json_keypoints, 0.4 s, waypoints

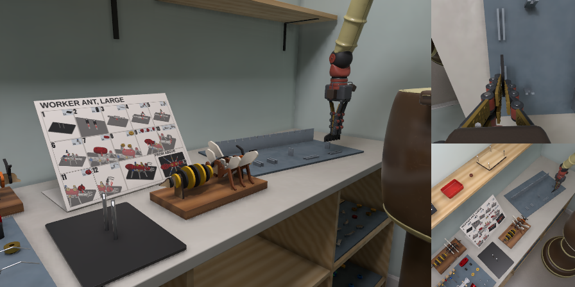R 535 -54 109, 1 0 -100, 99 17 0, 5. Base. Camera -431 849 338, 90 -36 -23, -37 -93 0
{"arm": {"points": [534.3, -53.3, 228.5, 522.7, -55.7, 108.5, 547.2, -51.6, 108.6]}, "base": [0.0, 0.0, 0.000]}

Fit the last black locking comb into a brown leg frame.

{"arm": {"points": [488.5, 92.5, 261.9, 478.7, 90.5, 141.9, 498.4, 93.9, 141.9]}}
